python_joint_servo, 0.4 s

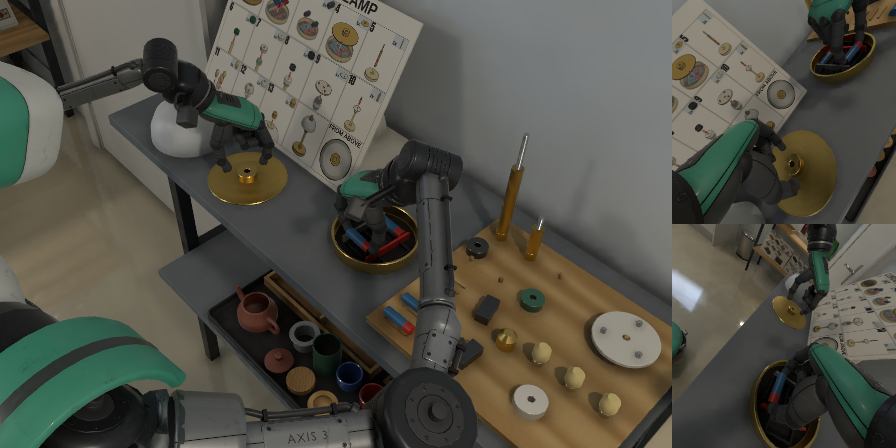R joints 78 40 -62 84 96 -73 -43, 569 -107 25, 0 0 -100, 19 98 0, 29, tips 15 16 124, 15 75 125, 6 45 63, -10 43 56, -22 42 50. L joints 64 45 -48 103 60 -72 12, 577 143 25, 0 0 -100, -85 53 0, 29, tips 15 -17 124, 15 -77 125, 6 -44 75, -10 -40 66, -21 -39 59. Torso joints 195. Base. Camera -13 -540 770, 55 45 -71, 64 -77 1
right.servo_j([1.363, 0.698, -1.077, 1.465, 1.669, -1.272, -0.745])
right.gripper.move(0.029)
right.move_thumb(0.015, 0.016, 0.124)
right.move_index(0.015, 0.075, 0.125)
right.move_middle(0.006, 0.045, 0.063)
right.move_ring(-0.010, 0.043, 0.056)
right.move_little(-0.022, 0.042, 0.050)
left.servo_j([1.112, 0.791, -0.835, 1.795, 1.044, -1.250, 0.217])
left.gripper.move(0.029)
left.move_thumb(0.015, -0.017, 0.124)
left.move_index(0.015, -0.077, 0.125)
left.move_middle(0.006, -0.044, 0.075)
left.move_ring(-0.010, -0.040, 0.066)
left.move_little(-0.021, -0.039, 0.059)
torso.move(0.195)
base.move(0.000, 0.000, 0.000)

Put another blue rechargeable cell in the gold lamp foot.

right.servo_j([1.355, 0.695, -1.078, 1.461, 1.667, -1.266, -0.754])
right.gripper.move(0.014)
right.move_thumb(0.016, 0.027, 0.122)
right.move_index(0.016, 0.063, 0.123)
right.move_middle(0.006, 0.045, 0.062)
right.move_ring(-0.010, 0.044, 0.055)
left.move_ring(-0.010, -0.040, 0.065)
left.move_little(-0.021, -0.040, 0.060)
